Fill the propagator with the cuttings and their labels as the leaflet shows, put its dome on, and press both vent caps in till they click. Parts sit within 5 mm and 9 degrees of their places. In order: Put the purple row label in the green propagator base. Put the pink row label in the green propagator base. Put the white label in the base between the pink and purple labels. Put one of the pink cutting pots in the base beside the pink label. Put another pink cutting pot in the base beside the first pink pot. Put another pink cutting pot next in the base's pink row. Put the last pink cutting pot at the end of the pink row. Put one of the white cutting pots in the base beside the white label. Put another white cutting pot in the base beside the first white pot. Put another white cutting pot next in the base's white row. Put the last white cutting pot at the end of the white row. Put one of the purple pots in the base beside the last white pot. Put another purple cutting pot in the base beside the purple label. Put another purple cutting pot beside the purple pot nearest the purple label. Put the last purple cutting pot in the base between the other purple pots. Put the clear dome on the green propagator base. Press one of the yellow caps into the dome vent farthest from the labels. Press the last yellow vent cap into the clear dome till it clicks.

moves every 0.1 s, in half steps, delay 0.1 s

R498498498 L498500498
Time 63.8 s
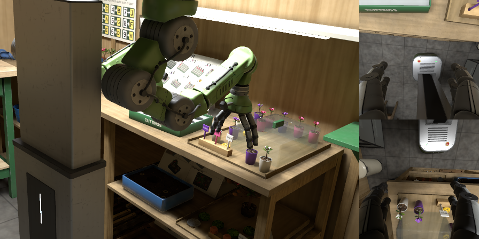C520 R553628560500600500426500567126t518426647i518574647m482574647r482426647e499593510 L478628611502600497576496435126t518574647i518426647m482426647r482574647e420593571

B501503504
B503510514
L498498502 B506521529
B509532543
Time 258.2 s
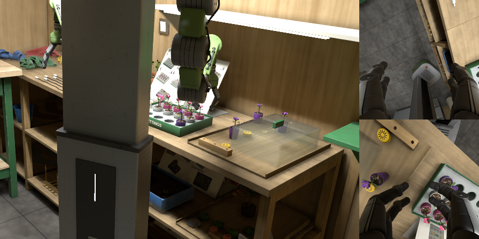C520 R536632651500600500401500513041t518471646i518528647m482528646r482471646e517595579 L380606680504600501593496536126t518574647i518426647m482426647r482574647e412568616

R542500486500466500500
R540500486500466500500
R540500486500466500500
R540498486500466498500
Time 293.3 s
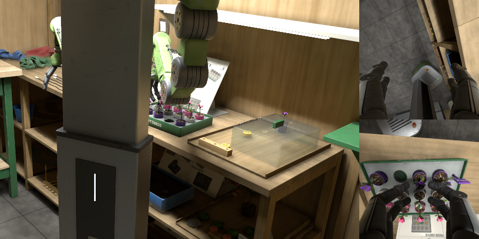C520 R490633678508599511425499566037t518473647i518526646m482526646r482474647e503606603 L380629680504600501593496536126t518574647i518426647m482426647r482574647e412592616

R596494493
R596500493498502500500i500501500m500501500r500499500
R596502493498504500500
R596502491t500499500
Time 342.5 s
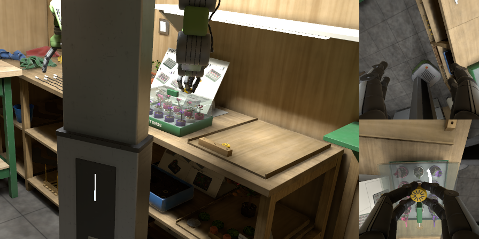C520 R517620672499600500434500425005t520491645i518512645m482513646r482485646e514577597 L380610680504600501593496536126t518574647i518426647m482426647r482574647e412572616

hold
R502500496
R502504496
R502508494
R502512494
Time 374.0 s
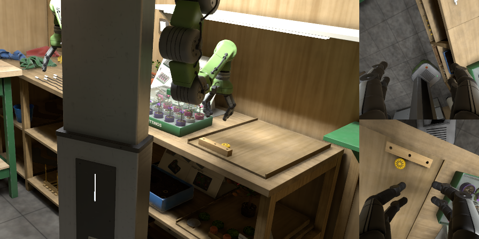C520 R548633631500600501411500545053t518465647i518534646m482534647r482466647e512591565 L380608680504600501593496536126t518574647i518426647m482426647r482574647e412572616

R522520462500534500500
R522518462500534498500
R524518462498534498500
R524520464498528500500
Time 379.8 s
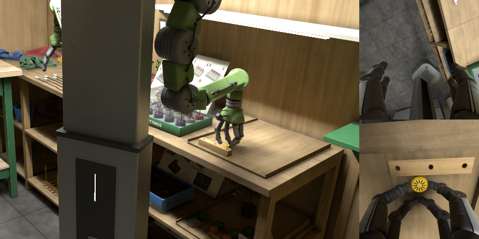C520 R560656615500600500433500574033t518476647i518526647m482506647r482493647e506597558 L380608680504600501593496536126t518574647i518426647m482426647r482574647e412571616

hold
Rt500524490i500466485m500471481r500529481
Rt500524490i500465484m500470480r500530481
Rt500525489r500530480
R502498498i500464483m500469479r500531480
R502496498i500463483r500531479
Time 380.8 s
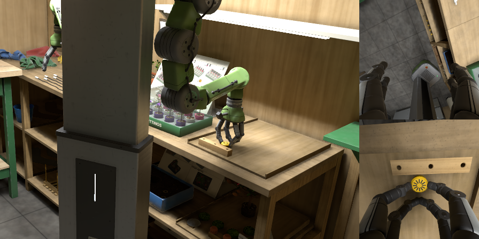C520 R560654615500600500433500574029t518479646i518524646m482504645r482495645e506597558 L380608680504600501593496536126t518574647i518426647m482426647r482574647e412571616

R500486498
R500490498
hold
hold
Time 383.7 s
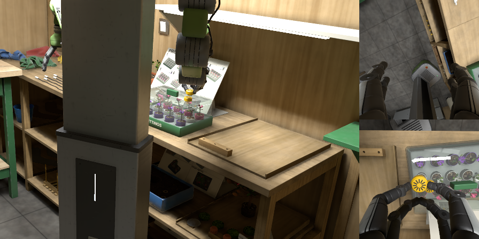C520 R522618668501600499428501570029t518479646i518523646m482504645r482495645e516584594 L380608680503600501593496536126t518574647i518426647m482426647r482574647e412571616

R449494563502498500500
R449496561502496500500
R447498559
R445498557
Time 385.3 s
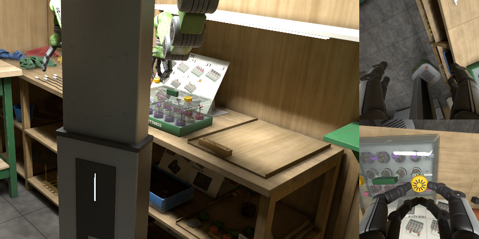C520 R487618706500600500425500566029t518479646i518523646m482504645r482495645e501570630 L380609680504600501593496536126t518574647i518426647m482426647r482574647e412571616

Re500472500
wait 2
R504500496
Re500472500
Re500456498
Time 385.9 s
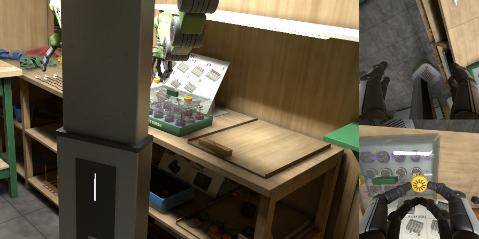C520 R487618706500600500425500566029t518479646i518523646m482504645r482495645e501570630 L380609680504600501593496536126t518574647i518426647m482426647r482574647e412571616

Re498470500
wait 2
R502502498
R504508498
R506512498
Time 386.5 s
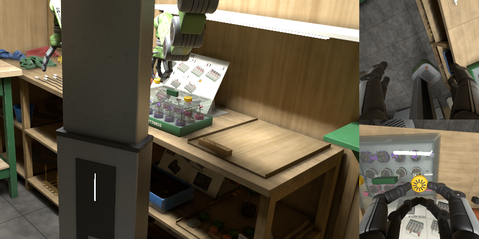C520 R487618706500600500425500566029t518479646i518523646m482504645r482495645e501570630 L380609680504600501593496536126t518574647i518426647m482426647r482574647e412571616

R506514498
R506518498
R504520498
R502516498
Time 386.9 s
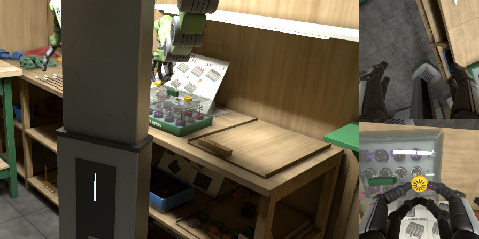C520 R488622706500600500425500566029t518479646i518523646m482504645r482495645e502571629 L380609680504600501593496536126t518574647i518426647m482426647r482574647e412571616

R502510498
R502508496
R502504496
hold
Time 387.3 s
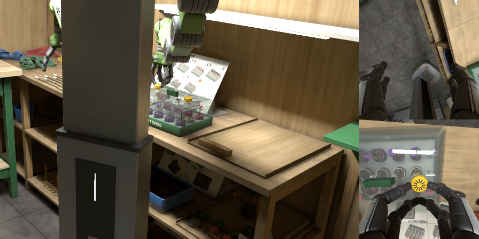C520 R488625706500600500425500566029t518479646i518523646m482504645r482495645e502572629 L380609680504600501593496536126t518574647i518426647m482426647r482574647e412571616

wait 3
R502500498
hold
R502500496
R500500496
R500502496
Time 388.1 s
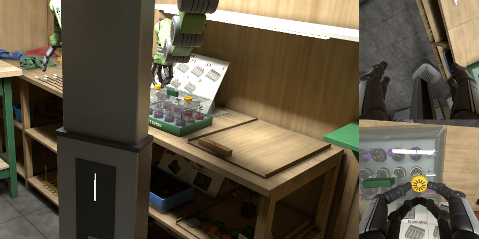C520 R489625706500600500425500566029t518479646i518523646m482504645r482495645e502572629 L380609680504600501593496536126t518574647i518426647m482426647r482574647e412571616

R500504496
R502504496500498500500
R502504496
R502504498500500500500
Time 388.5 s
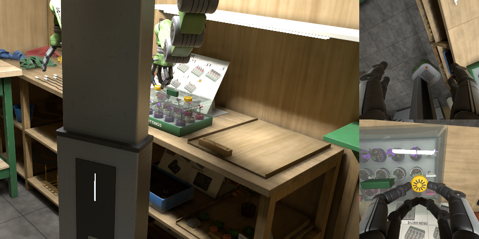C520 R488626706500600500425500566029t518479646i518523646m482504645r482495645e502572629 L380609680504600501593496536126t518574647i518426647m482426647r482574647e412571616

R500506498
R500504496
R502504496
R502504496
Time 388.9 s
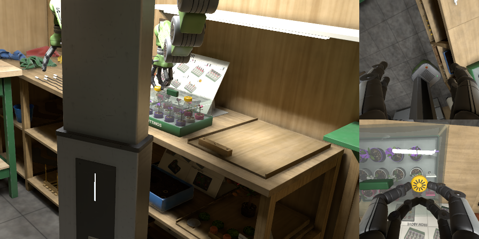C520 R488627706500600500425500566029t518479646i518523646m482504645r482495645e502572629 L380609680504600501593496536126t518574647i518426647m482426647r482574647e412571616

R502504496
R502506496
R502506498
R502504500
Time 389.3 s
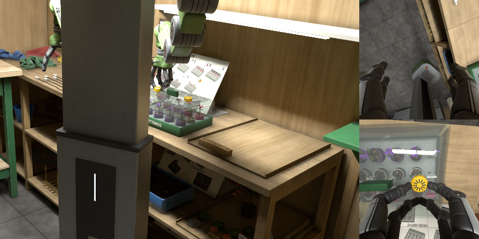C520 R488628706500600500425500566029t518479646i518523646m482504645r482495645e502573629 L380609680504600501593496536126t518574647i518426647m482426647r482574647e412571616

R502498498
R502498496
hold
hold
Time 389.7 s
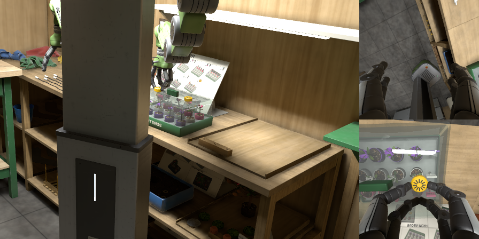C520 R488628706500600500425500566029t518479646i518523646m482504645r482495645e502573629 L380609680504600501593496536126t518574647i518426647m482426647r482574647e412571616

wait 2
R502502498
R502508498
R502512498
R502516496
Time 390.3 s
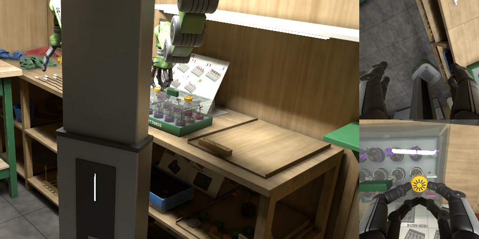C520 R488629706500600500425500566028t518479646i518523646m482504645r482495645e502572629 L380608680504600501593496536126t518574647i518426647m482426647r482574647e412571616

R502518496
R502518498
R502520498
R502522496
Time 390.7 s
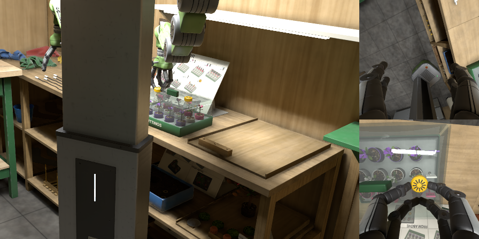C520 R488629706500600500425499566028t518479645i518523645m482504645r482495645e502572629 L380608679504600501593496536126t518574647i518426647m482426647r482574647e412571616

hold
hold
hold
R504522496
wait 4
R502500502500500500500
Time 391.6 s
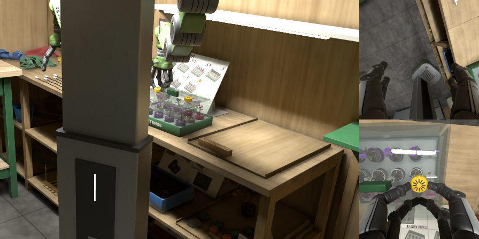C520 R488629706499600500425499566028t518479645i518523645m482504645r482495645e502572630 L380608679504600501593496536126t518574647i518426647m482426647r482574647e412571616

hold
hold
hold
hold
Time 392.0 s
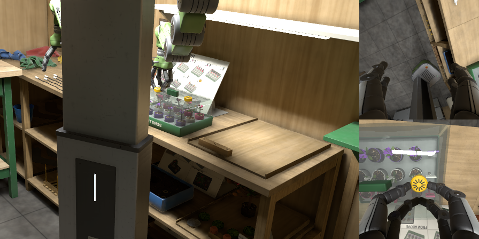C520 R488629706499600499425500566028t519478645i518523646m482504645r482495645e502572630 L380609680504600501593496536126t518574647i518426647m482426647r482574647e412571616

R502498498500500500500
hold
hold
hold
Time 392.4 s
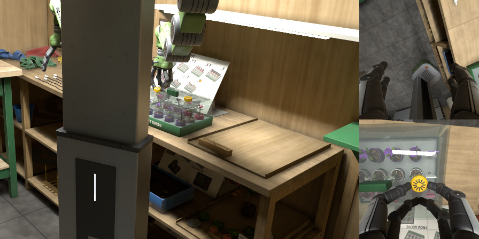C520 R488629706499600499425500566028t518479645i518523646m482504645r482495645e502572630 L380609680504600501593496536126t518574647i518426647m482426647r482574647e412571616

hold
R502498496500500500500
hold
hold
hold
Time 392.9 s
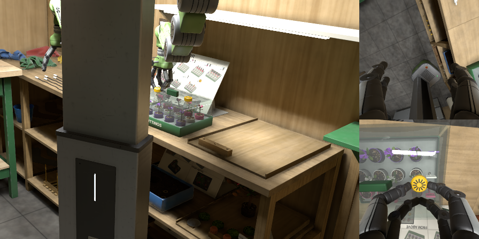C520 R488629706499600499425500566028t518479645i518523646m482504645r482495645e502572630 L380609680504600501593496536126t518574647i518426647m482426647r482574647e412571616

Rt500519493i500472489m500476486r500524486
Rt500506499i500491498m500492497r500508497
Rt500499500i500501500m500501500r500499500
Rt500499500i500501500
Rt500499499i500501499m500501499r500499499
Rt500498499i500501499m500502499r500498499
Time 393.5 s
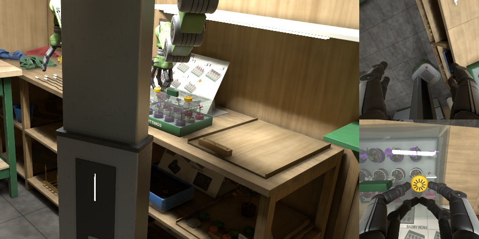C520 R488629706499600499425500566034t518476646i518526646m482507646r482492645e502572630 L380608680504600501593496536126t518574647i518426647m482426647r482574647e412571616

Rt500494500i500505500m500508500r500492500
Rt500488501i500513500m500520501r500480501
Ri500511500m500523501r500478501
Rt500495501i500505501m500518501r500483501
Rt500500501i500499501
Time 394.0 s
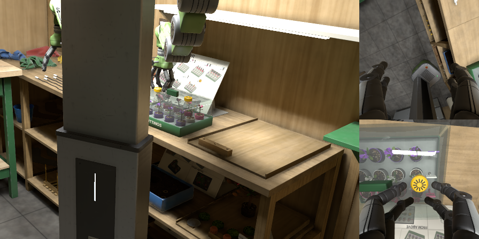C520 R488629706499600499425500566054t518466646i518536646m482523646r482476646e502572630 L380609680504600501593496536126t518574647i518426647m482426647r482574647e412571616

Rt500503500i500496500
hold
Rt500501500i500498500
hold
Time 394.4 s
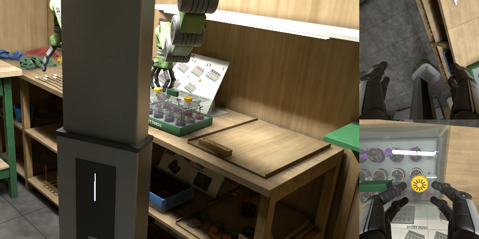C520 R488629706499600499425500566051t518467647i518533647m482532647r482468646e502572630 L380609680504600501593496536126t518574647i518426647m482426647r482574647e412571616

hold
R502490498502500498500
R502480498504500496500
R498466492
R496456482t500498500i500502500m500502500r500497500
R492450464
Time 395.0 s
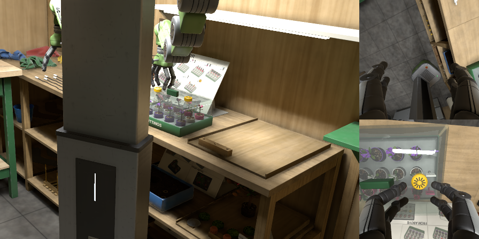C520 R488625706500600500425500566050t518467647i518533647m482533647r482468646e501572629 L380609680504600501593496536126t518574647i518426647m482426647r482574647e412571616

R491456442t500498500i500502500m500503500r500497500
R489466428t500493500i500507500m500508500r500493500
R489474424t500498500i500503500m500503500r500497500
R487480424t500494500i500507500m500507500r500493500
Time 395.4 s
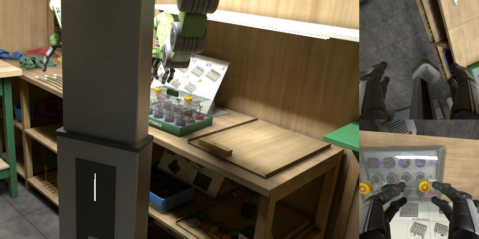C520 R486616696500600501425499566057t518463647i518536647m482536647r482464646e501577622 L380609680504600501593496536126t518574647i518426647m482426647r482574647e412571616

R483480424t500498500i500503500m500503500r500497500
R483478424t500492500i500508500m500508500r500493500
R483476422t500498500i500502500m500502500r500498500
R485478422t500494500i500507500m500507500r500493500
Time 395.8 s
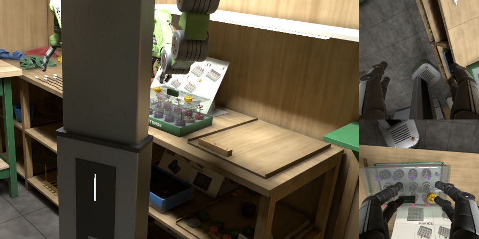C520 R483612681500600502425499566069t518458647i518542647m482542647r482458646e501579610 L380609680504600501593496536126t518574647i518426647m482426647r482574647e412571616

R485480426t500497500i500503500m500503500r500497500
R487482434t500492500i500508500m500508500r500492500
R489484444t500498500i500502500m500502500r500497500
R492488458t500494500i500507500m500507500r500493500
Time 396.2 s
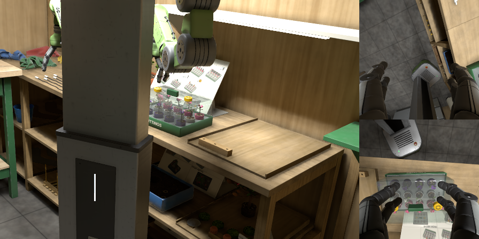C520 R480608666500600502425499566081t518451647i518548647m482548647r482452647e502574597 L380608679504600501593496536126t518574647i518426647m482426647r482574647e412571616

R494492470t500490500i500511500m500510500r500490500e504478476 Le500502500
R498496482t500485500i500515500m500515500r500485500
Rt500482500i500517500m500517500r500483500
Rt500486500i500514500m500514500r500486500
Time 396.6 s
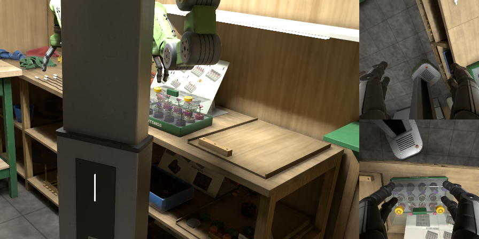C520 R478606660501600501425500566105t518440647i518560647m482560647r482440647e503571591 L380608680504600501593496536126t518574647i518426647m482426647r482574647e412571616

Rt500493499i500508499
Rr500497500
hold
hold
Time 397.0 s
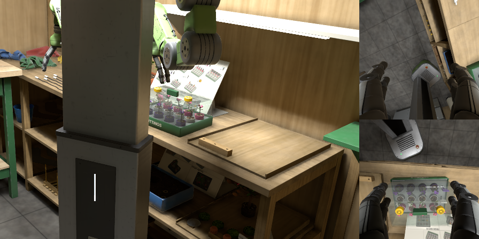C520 R478606660501600500425500566126t518426647i518574647m482574647r482426647e503571591 L380609680504600501593496536126t518574647i518426647m482426647r482574647e412571616

hold
hold
hold
hold
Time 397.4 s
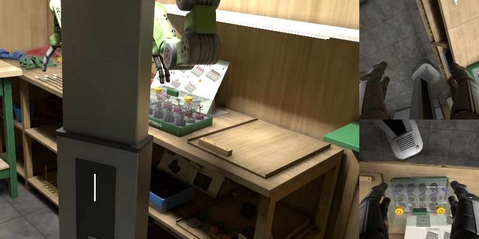C520 R478606660501600500425500566126t518426646i518574646m482574647r482426647e503571591 L380609680504600501593496536126t518574647i518426647m482426647r482574647e412571616

hold
hold
hold
hold
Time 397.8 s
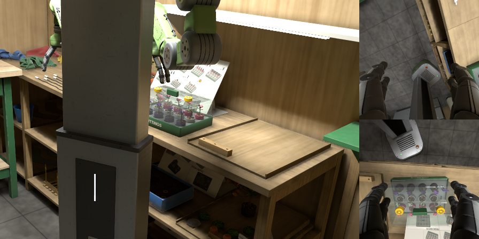C520 R478606660500600500425500566126t518426646i518574646m482574647r482426647e503571591 L380609680504600501593496536126t518574647i518426647m482426647r482574647e412571616

done
